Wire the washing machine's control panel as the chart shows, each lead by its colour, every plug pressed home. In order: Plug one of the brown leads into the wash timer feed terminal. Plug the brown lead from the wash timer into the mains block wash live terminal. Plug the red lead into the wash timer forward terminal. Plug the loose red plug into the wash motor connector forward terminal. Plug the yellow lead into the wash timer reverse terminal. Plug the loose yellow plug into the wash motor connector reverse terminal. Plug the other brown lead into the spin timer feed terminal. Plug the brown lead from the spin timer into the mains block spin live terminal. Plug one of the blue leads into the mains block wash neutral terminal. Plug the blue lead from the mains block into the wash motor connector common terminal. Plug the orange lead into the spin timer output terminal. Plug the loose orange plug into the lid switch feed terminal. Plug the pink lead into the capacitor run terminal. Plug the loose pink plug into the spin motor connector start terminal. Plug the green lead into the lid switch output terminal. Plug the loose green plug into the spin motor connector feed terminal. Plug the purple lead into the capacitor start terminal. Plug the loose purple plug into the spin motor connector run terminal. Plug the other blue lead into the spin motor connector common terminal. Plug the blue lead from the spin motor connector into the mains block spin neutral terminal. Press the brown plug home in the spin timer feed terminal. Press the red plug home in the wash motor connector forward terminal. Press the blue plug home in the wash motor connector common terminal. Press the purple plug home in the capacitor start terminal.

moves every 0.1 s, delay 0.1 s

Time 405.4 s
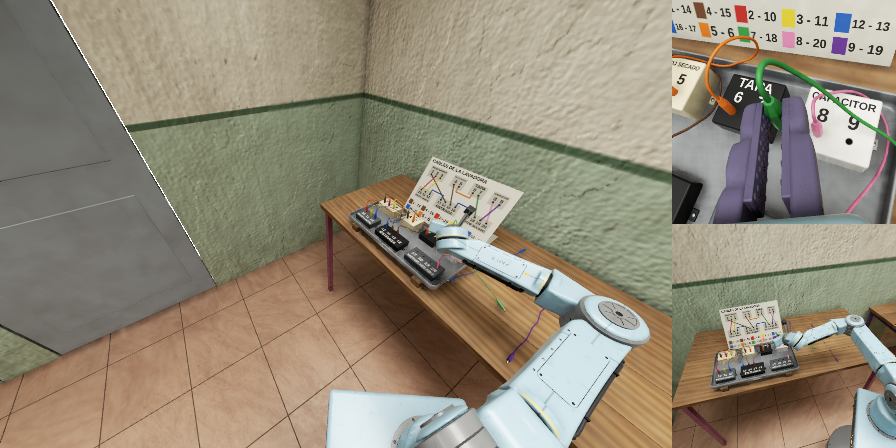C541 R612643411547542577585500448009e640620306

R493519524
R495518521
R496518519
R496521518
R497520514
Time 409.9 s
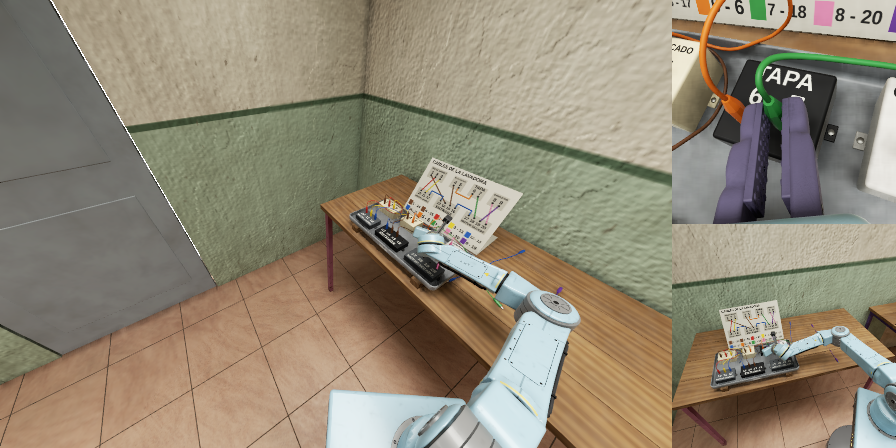C541 R609665426547542578586500448009e631636320

hold
hold
hold
hold
hold
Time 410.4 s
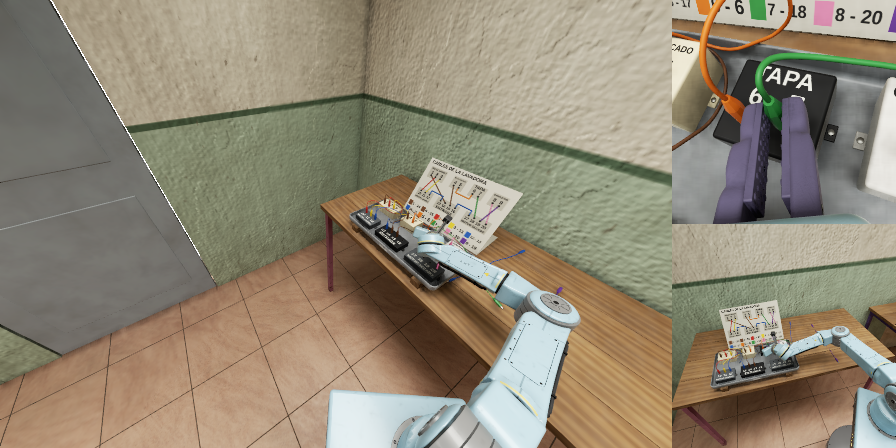C541 R609665426547542578586500448009e631636320

R499502500
R499504500
R499505500
R500505499
R500505500
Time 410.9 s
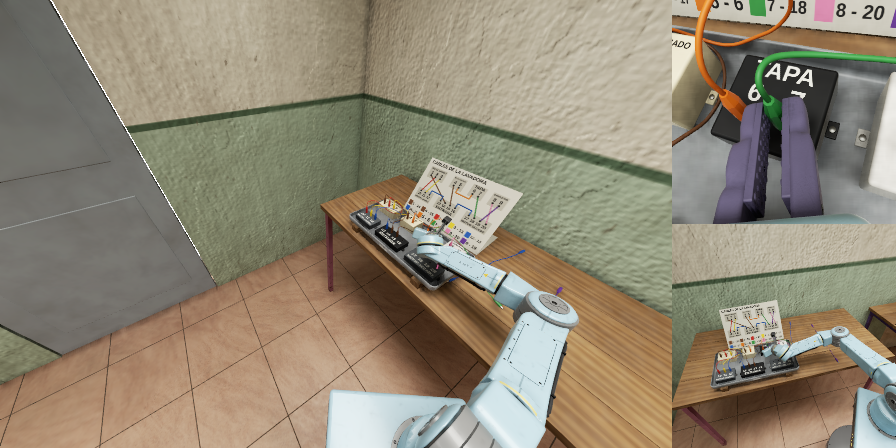C541 R608666426547542578585500448009e631637320

R500506500
hold
hold
hold
hold
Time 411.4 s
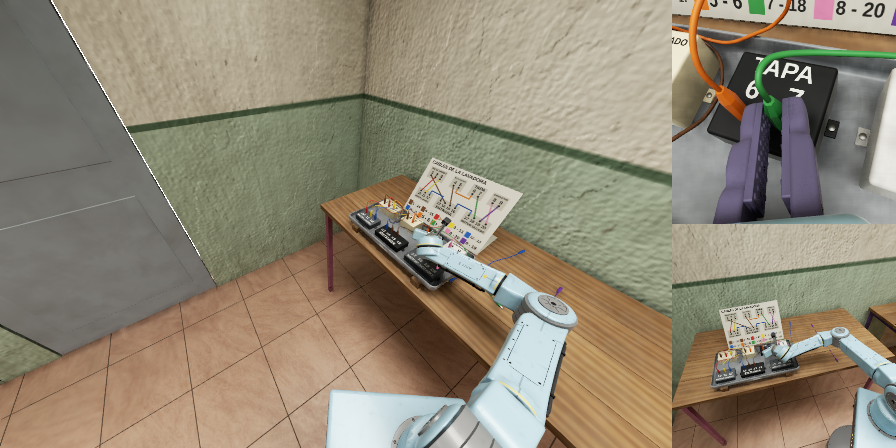C541 R608667426547541578586500448009e631637320

hold
R500504500
R500506500
R499507500
R499508500
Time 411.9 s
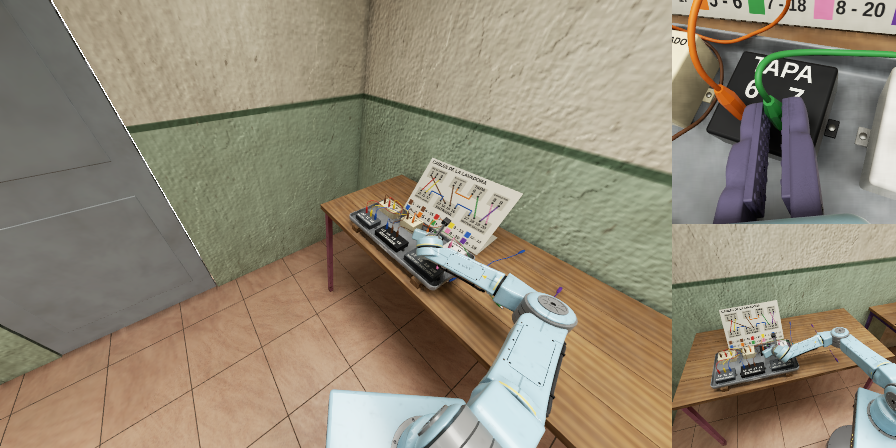C541 R608668427547541578586500448009e631638320

R499509500
R499509500
R499508500
R499509500
R499510500
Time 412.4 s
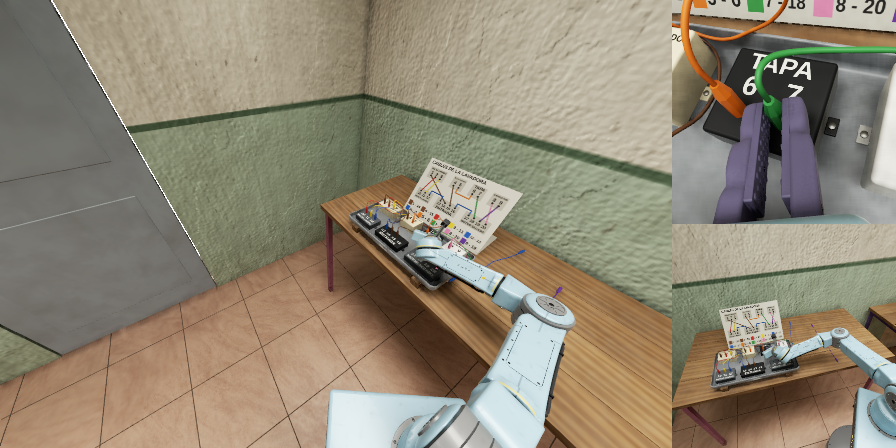C541 R608669427548540578585500448009e630639320

hold
hold
R499507500
R499504500
R499501501
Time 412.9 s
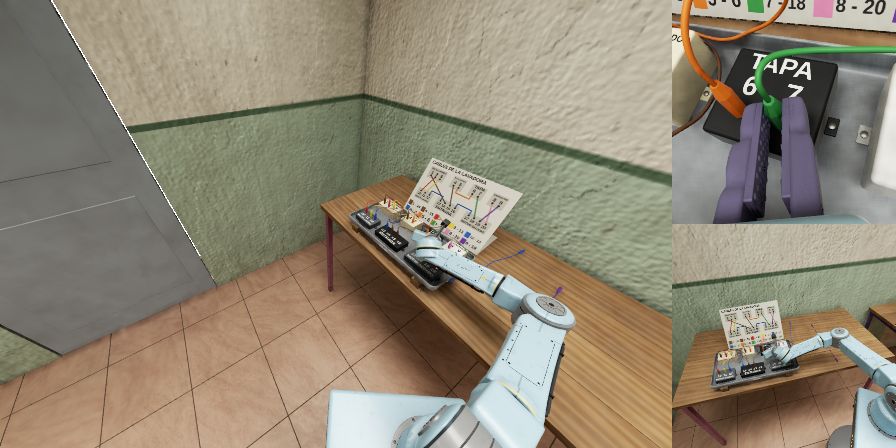C541 R608669427548540578585500448009e630639320

R499499501
hold
hold
R499498500
hold
R499497500
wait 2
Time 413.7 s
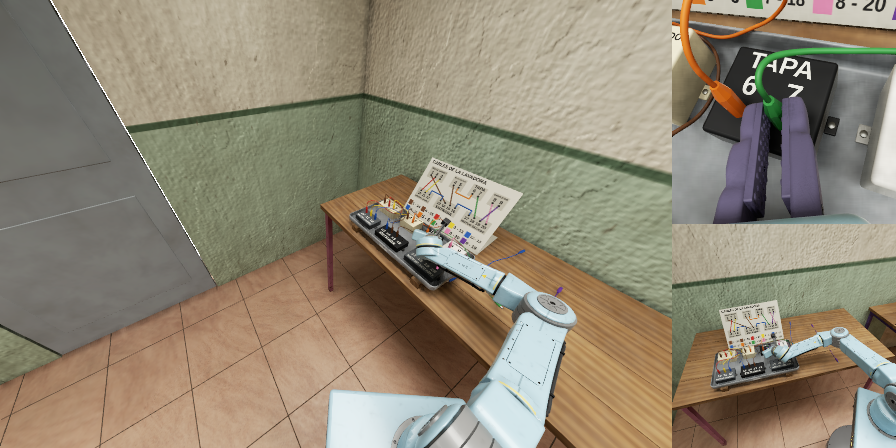C541 R608669426547543577585499448009e630637320

R499499500501500500514
R499500500501500500507
R500500499
R500500498
R499499496
R497498493
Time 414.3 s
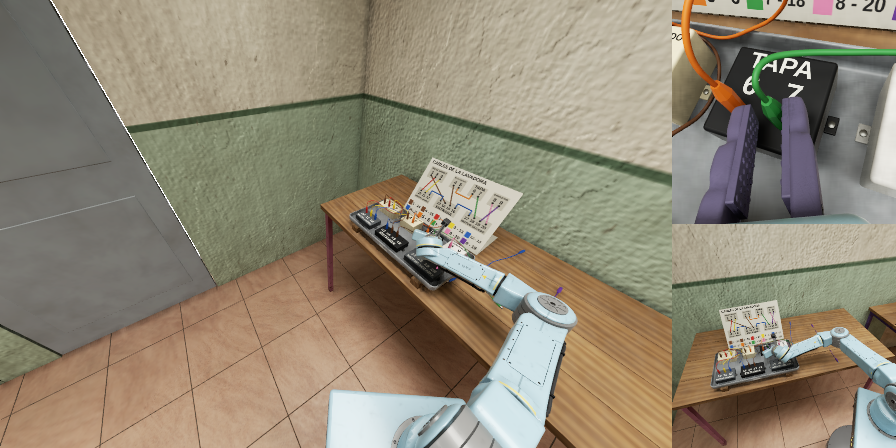C541 R608668426547542578585500448016e631638320

R494494489
R491490486
R489485483e506497493
R489482482
R493488488
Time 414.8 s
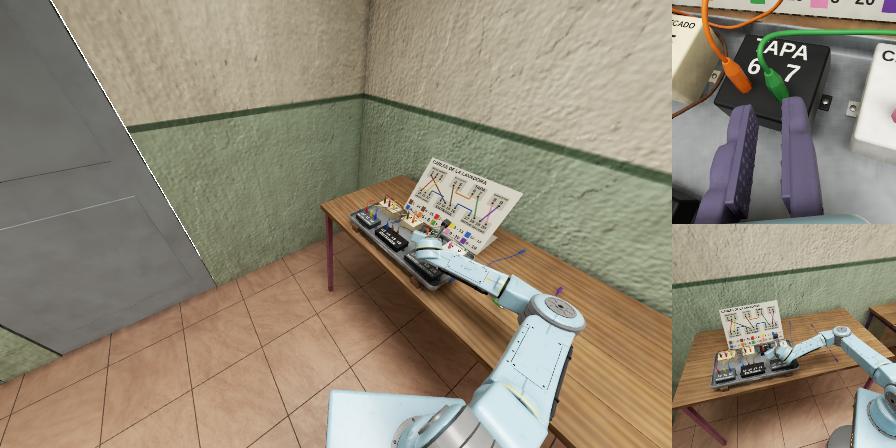C541 R605664420547542578586500448016e633636317

R497495496500500500500
hold
hold
R501492497497498502504
R502483493494496504500
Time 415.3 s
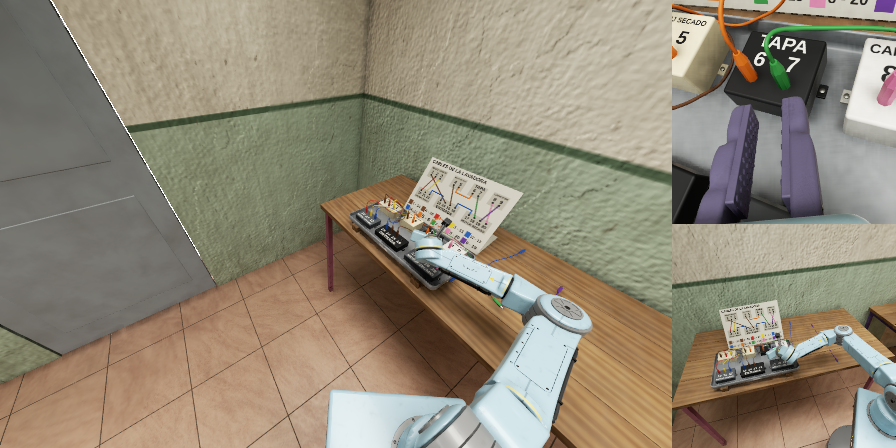C541 R603660416547542578586500448016e634635317

R504474488490494505500
R505473485487492506500e511464483
R508481482485490506500e512471479
R511493480485490505500e512480477
R514499479486490504500
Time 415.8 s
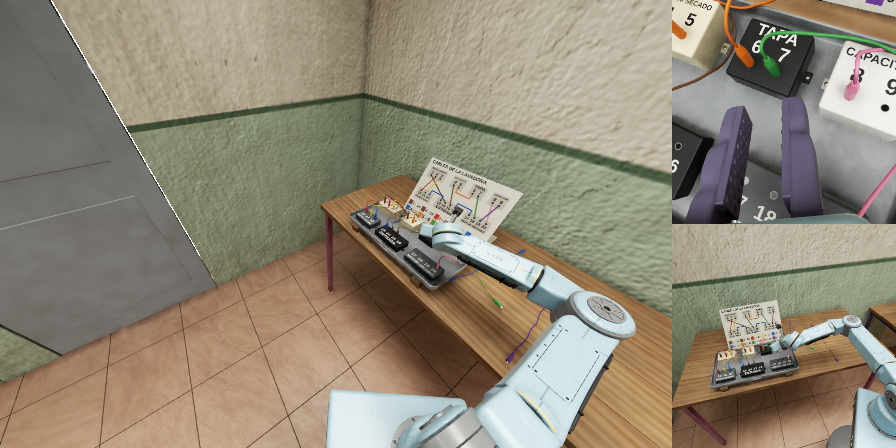C541 R605650410533560573591499460020e639620309

R514500478486489504500
R514500478485489505500
R514500478485490505500e507490481
R515500478486490504500
R515501478486490504500
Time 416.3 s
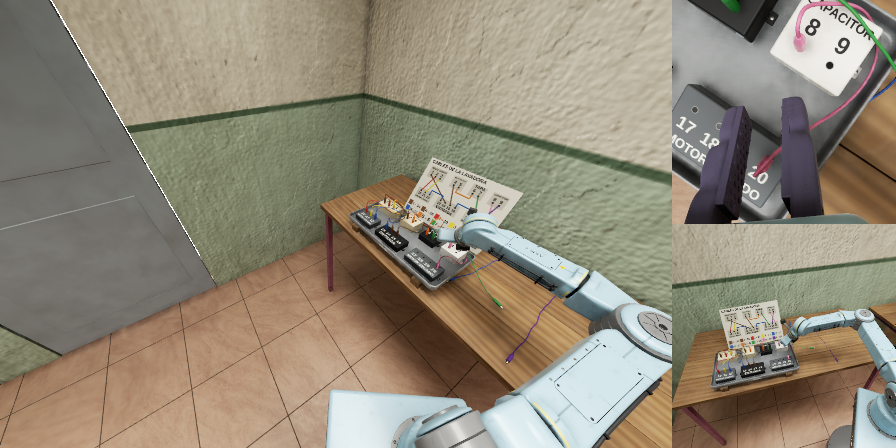C541 R612649398514580558598498479020e644612297

R516502479485490503500
R516505480485489502500e502495493
R517508481485489501500e501498496
R518511482485490500500e500498499
R518512483485490499500e499498502
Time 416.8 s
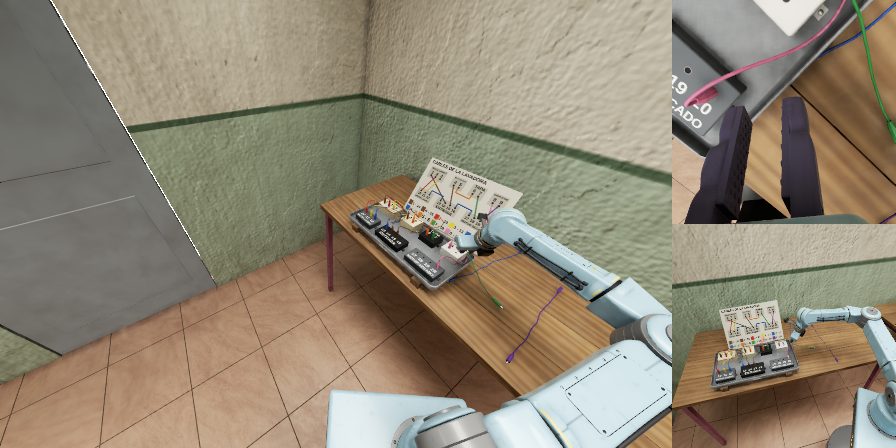C541 R621651386501593536600499500020e646608291

R518513483485489498500
R519514482485489498500
R520514482485489498500
R523517483485490498500e498503506
R527521484485490497500e498508508
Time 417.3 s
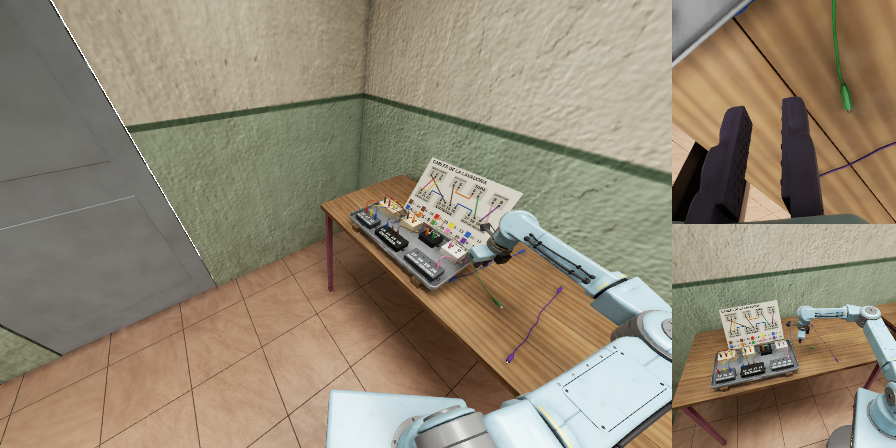C541 R631658377499600509598499521020e645607292

R531524486485490496500e498509510
R531524487486491495500e498510510
R522525491491494497500
R512524494496497498500
R506518496
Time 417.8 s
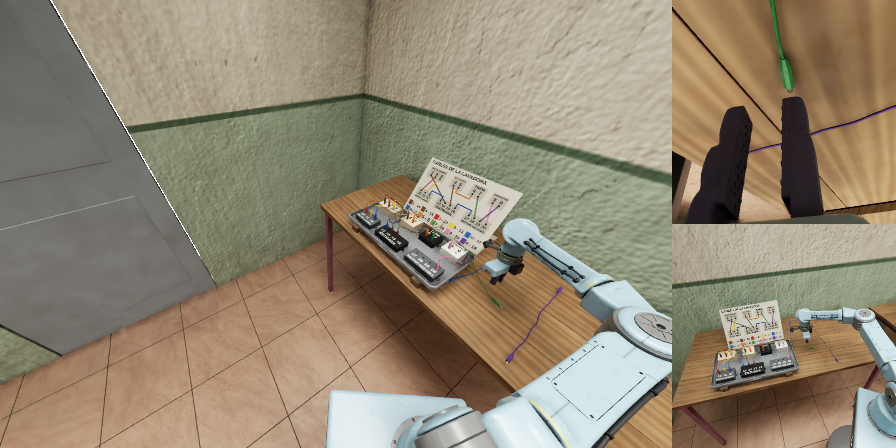C541 R646671369505599485593501537020e645613296

R502512498
R501506499500500500500
hold
hold
hold
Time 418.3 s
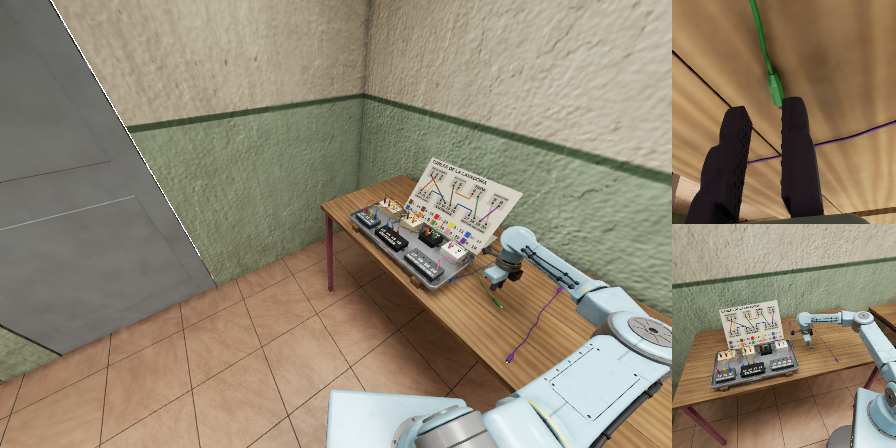C541 R648677368506598484593500538020e645616295

R501504497498501499497
R502509493496502499500
R503515488494503498500e500505501
R503518485492504497500e500508501
R503517487493504498500e500507502
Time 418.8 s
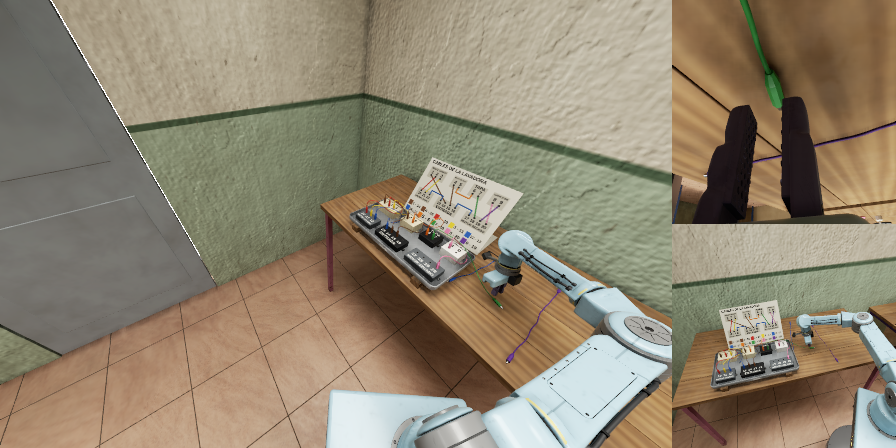C541 R649681364508597477594500534017e645617296

R502514492496502498500
R501512496498501499500
R500509500
R500506501
R500505500
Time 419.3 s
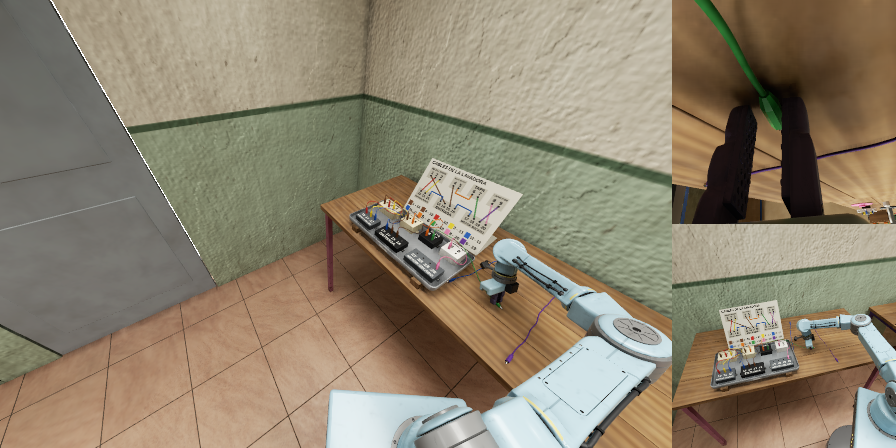C541 R649689361509595471595501531017e645621297

hold
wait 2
R499500500
R498500500500500500483
hold
hold
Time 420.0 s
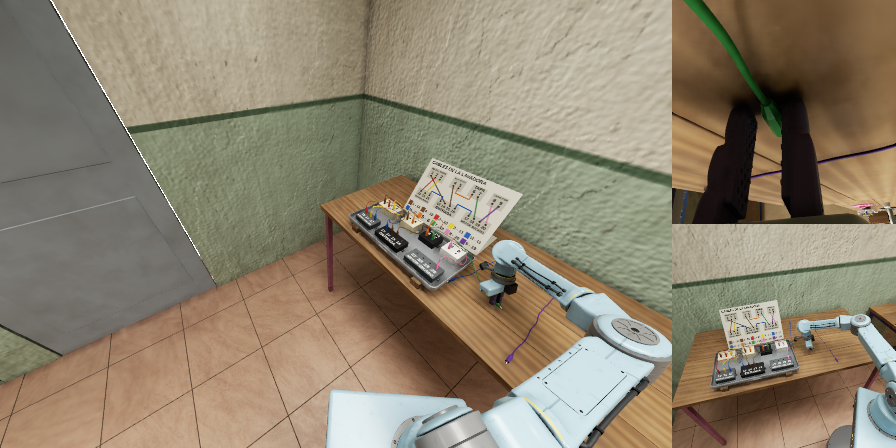C541 R649690361509595471595500531015e645622297

hold
hold
hold
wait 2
R499494500
R499487501
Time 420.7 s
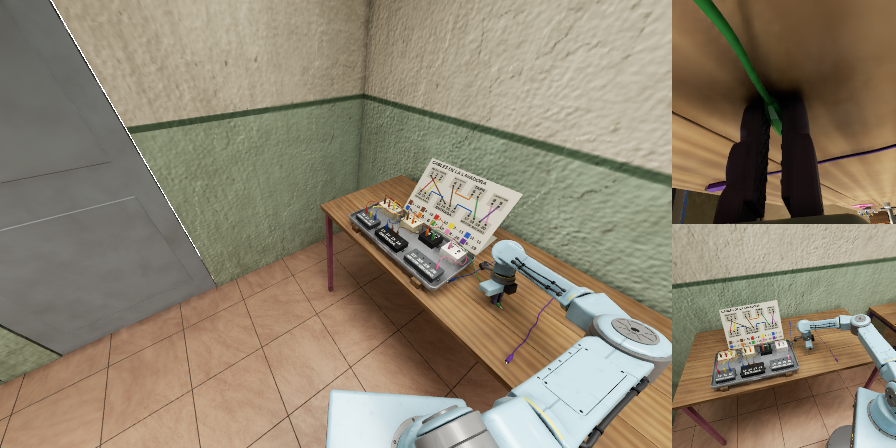C541 R649690361509595471595500531009e645622297

R498479502
R497474502e499483499
R497471503502501500500
R496471504505503501500
R493470507509506501500
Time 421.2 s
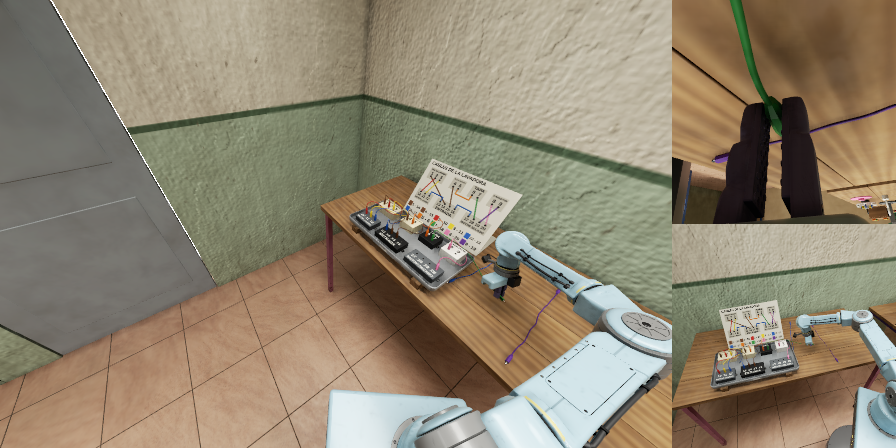C541 R648679362509596472595500531009e645614297

R492470510513509501500e503486486
R492471511515509502500e504490483
R492471511515509502500e504490483
R491469512515510502500e503489484
R490469512516510502500e502490484
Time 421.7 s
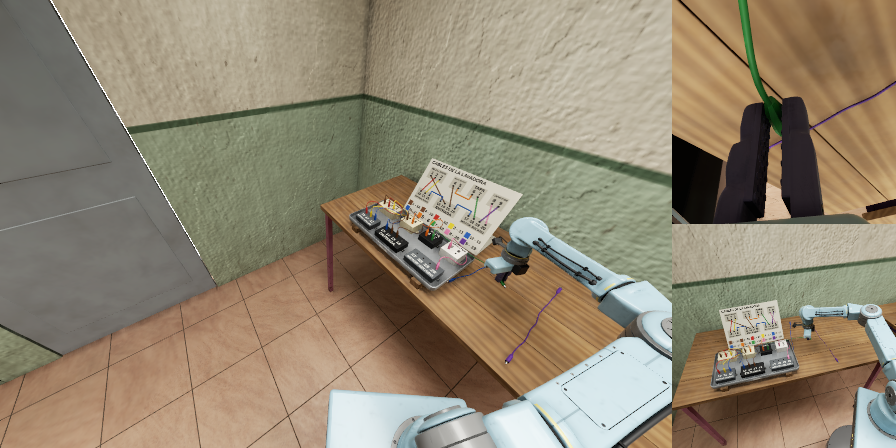C541 R643662368504600494599497516009e646606289

R490469510516509501500e502491483
R490468509515509501500e502490484
R491468509515509502500e502491486
R492470510515509502500e501492487
R490470513515509500500e500492490
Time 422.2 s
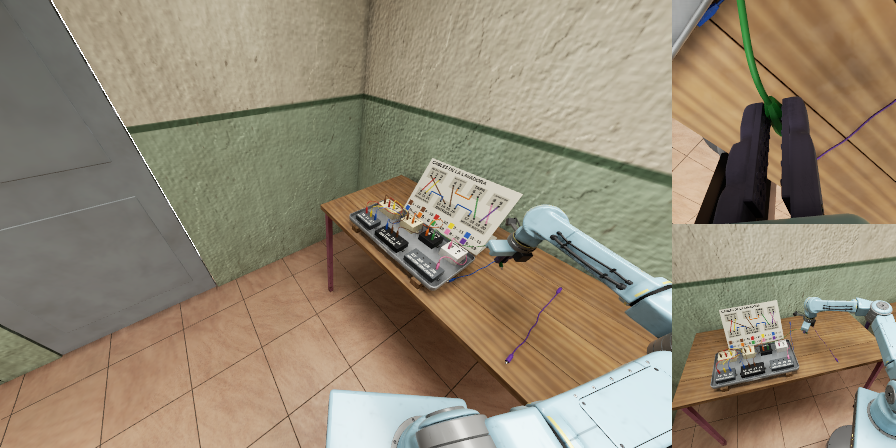C541 R638645373503598522600498497009e647600281

R489471515515509498500e499491495
R487474517515510496500e497489498
R485475518515510496500e496488501
R483474518515509495500e494486504
R484473517514509495500e493484505
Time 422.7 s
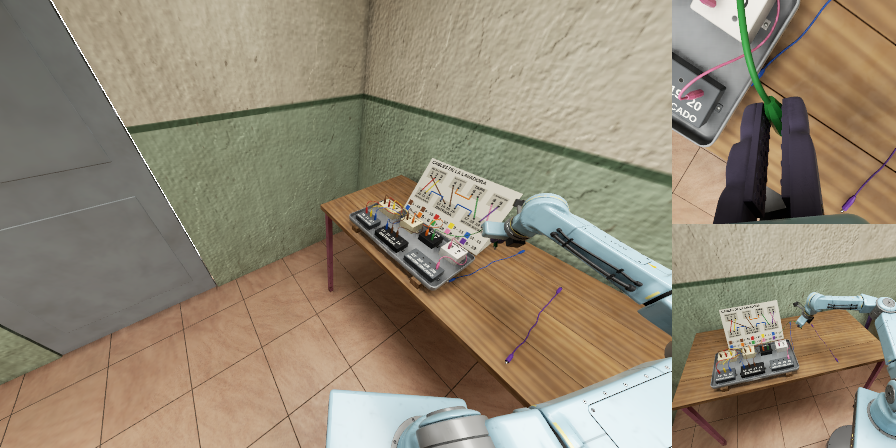C541 R632629382512587547598498478009e646594279

R484473517514509495500e492483507
R484473517515510495500e491483509
R485473516515510495500e490483510
R485473516514509495500e489483512
R484474516514509495500e488483514
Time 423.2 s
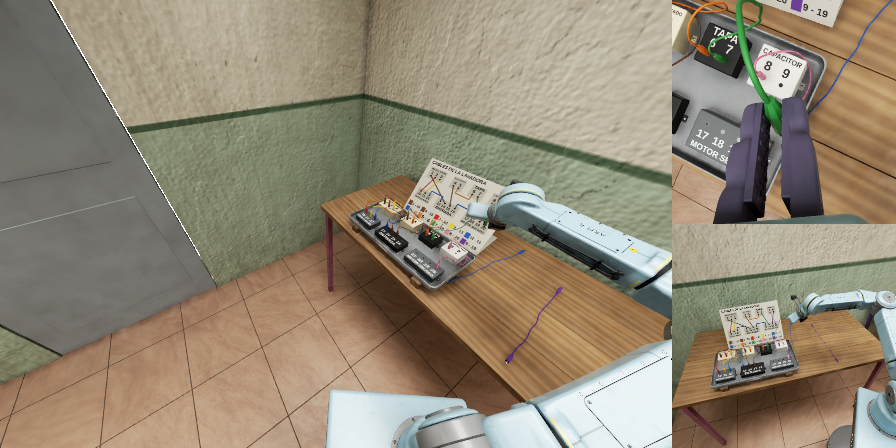C541 R623615391530570565592498460009e641584283

R481477517514508495500e486485517
R474490519513505494500e486492524
R467504521511503494500e487500531
R463510523510501494500e485504537
R463512522509501494500e484506537
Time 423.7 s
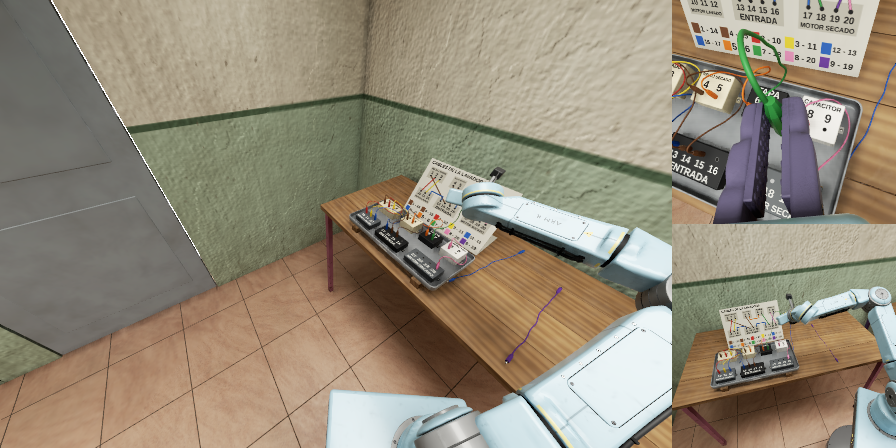C541 R610607401544549575586500449009e633579295

R469520514508500495500e488512532
R476530506506499497500e495518524
R484539498504499498500e501523517
R488543494502499498500e504526513
R491546491502498499500e506529511
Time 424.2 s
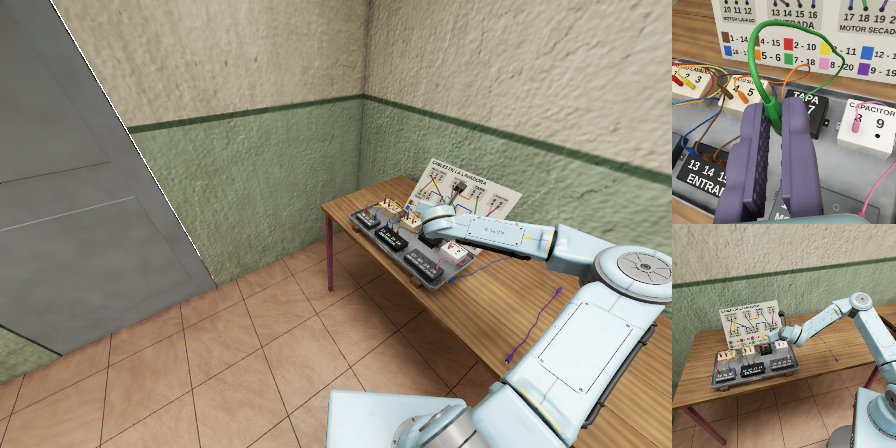C541 R595620407547535581586500449009e629586310

R491545491502498499500e505531511
R493542492e504531510
R496538495e503529508
R500535496
R501534497
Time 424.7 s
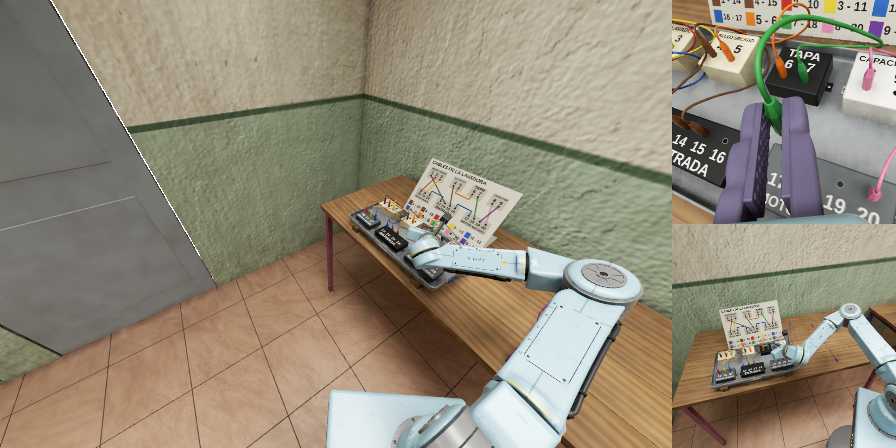C541 R591643402546532583587500451009e631602316

R501532498
R501531498
R501524499
R501518499
R500515499
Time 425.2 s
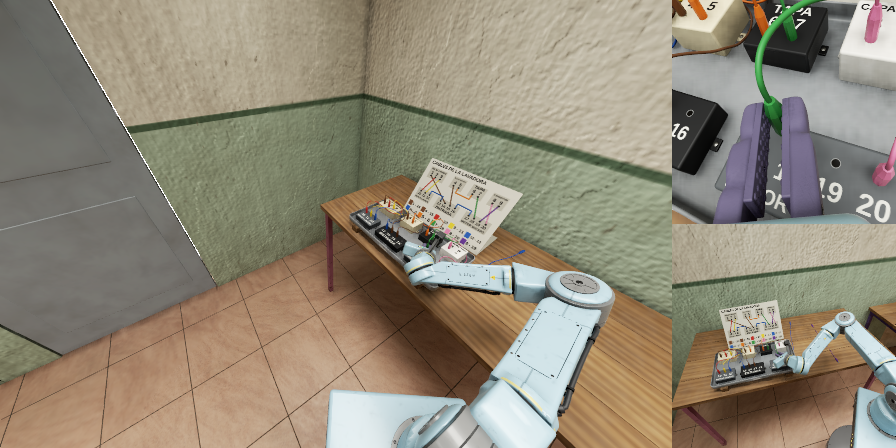C541 R592660401546532583587500451009e632614318

R500514500
R500511500
R500507500
hold
hold
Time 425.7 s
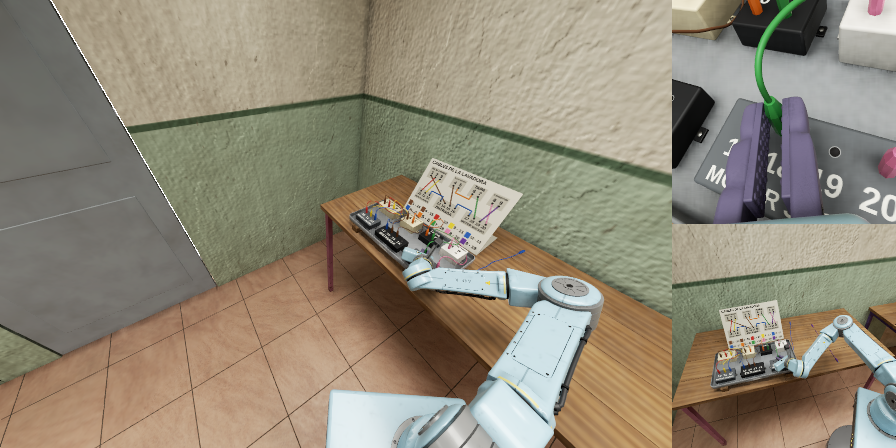C541 R592666401546533582587500451009e632619319

hold
R501502500
R501504500
R501504500
R500504499
R500505499
